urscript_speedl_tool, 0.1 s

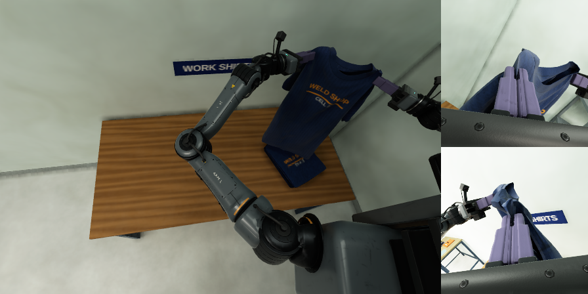R 600 510 533, -73 -1 68, 64 34 69, 3. L 372 512 642, 92 0 39, 37 -35 -86, 4. Base. Camera 1271, 7 89 44, 100 -8 0

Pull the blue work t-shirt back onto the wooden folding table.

speedl(in_tool([0.000, 0.000, 0.000, 0.00, 0.00, 0.00]), a=5) # right
rq_move(255) # right
speedl(in_tool([0.000, 0.000, 0.000, 0.00, 0.00, 0.00]), a=5) # left
rq_move(239) # left
set_base([-0.053, 0.324, -0.42])
